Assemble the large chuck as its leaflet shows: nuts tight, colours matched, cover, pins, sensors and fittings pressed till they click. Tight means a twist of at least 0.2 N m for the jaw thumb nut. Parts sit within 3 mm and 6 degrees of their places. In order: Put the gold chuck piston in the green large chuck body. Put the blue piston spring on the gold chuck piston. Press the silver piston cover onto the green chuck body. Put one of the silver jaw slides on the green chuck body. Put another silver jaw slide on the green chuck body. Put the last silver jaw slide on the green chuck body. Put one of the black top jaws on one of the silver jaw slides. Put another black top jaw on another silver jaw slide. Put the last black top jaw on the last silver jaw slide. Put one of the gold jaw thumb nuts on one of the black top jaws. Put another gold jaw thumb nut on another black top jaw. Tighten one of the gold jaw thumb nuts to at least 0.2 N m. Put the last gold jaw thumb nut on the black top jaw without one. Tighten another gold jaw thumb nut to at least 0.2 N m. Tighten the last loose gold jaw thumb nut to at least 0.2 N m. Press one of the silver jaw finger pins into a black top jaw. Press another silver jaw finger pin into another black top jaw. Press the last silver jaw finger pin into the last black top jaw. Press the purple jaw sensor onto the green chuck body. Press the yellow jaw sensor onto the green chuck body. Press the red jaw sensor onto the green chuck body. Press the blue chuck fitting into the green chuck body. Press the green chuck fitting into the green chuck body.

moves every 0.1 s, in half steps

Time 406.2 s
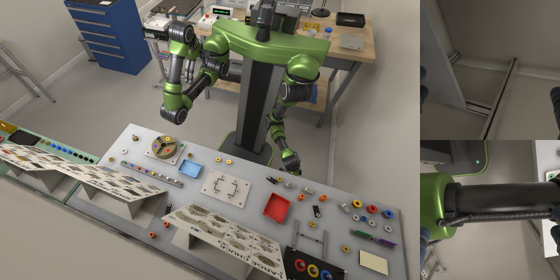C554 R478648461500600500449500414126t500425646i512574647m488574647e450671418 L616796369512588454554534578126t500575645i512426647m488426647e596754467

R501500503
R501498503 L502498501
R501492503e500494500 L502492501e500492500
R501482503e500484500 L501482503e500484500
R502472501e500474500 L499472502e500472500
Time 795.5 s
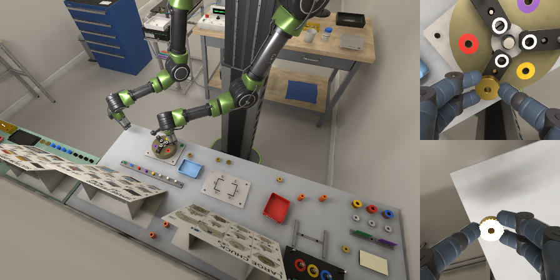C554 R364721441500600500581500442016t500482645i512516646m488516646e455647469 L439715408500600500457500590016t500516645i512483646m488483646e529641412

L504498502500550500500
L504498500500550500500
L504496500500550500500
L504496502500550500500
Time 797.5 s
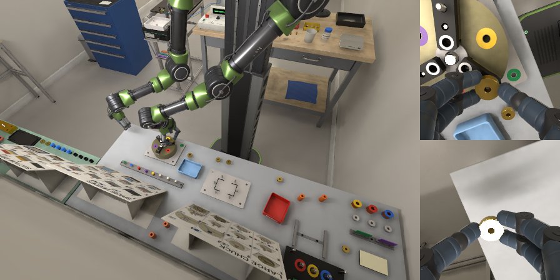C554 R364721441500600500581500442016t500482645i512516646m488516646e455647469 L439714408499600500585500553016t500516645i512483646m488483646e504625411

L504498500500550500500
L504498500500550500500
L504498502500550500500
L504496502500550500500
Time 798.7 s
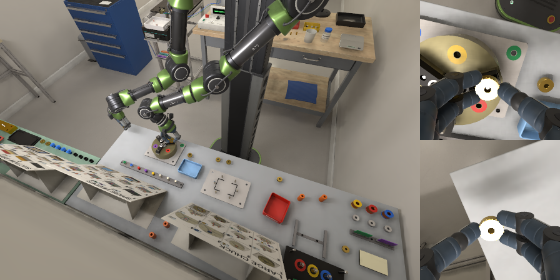C554 R364721441500600500581500442016t500482645i512516646m488516646e455647469 L439715408500600501595500469016t500516645i512483646m488483646e502624417

L504496500499550502500
L504498500499552502500
L504498502499552502500t500488496m500511496
L504498500498550499500
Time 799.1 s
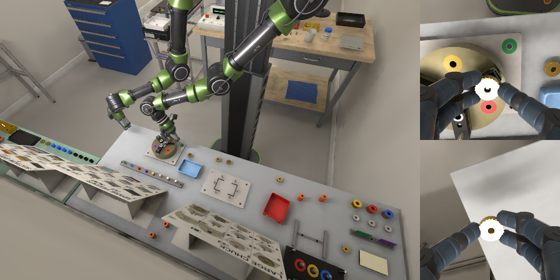C554 R364721441500600500581500442016t500482645i512516646m488516646e455647469 L439715408500600501582501443016t500516645i512483646m488483646e506628419

L504498500498550499500
L504498500498550499500
L502498501500550500500
L502498501499550502500
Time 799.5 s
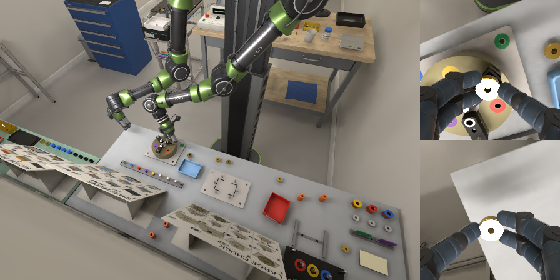C554 R364721441500600500581500442016t500482645i512516646m488516646e455647469 L439714408500600501562500422016t500517645i512483646m488484646e510631421

L503498499499550502500
L503498499499550502500
L504498502500550500500
L502498501500550500500
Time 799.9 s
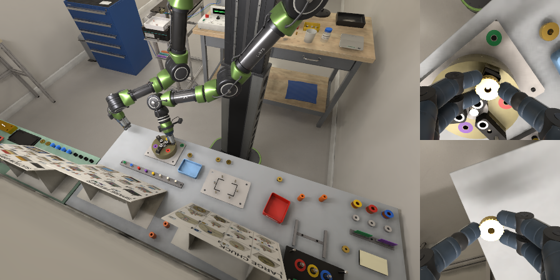C554 R364721441500600500581500442016t500482645i512516646m488516646e455647469 L439714408500600501538500407016t500517645i512483646m488484646e516634421

L502498501500550500500
L502498501499550502500
L502498501499550502500
L504498502499552502500
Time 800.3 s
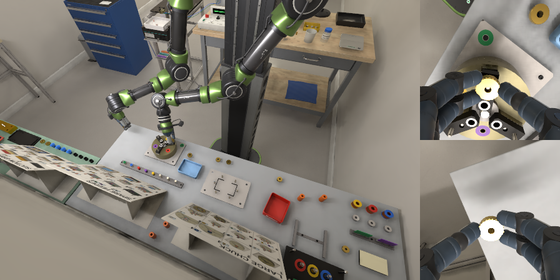C554 R364721441500600500581500442016t500482645i512516646m488516646e455647469 L439714408500600500510500400016t500517645i512483646m488484646e521638422

L504498502500552500500
L504498500500550500500
L503498499501550503500
L503498499501550503500
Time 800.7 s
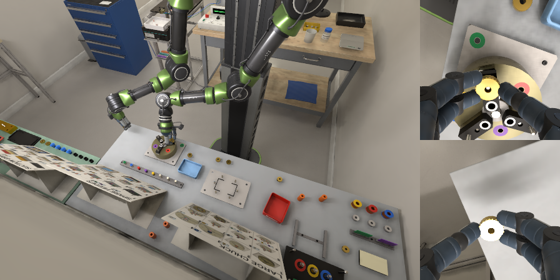C554 R364721441500600500581500442016t500482645i512516646m488516646e455647469 L439714408501600501480501402016t500517645i512483646m488484646e527640422

L502498501501550503500
L502498501500550500500
L504498502500550500500
L504498502500550500500
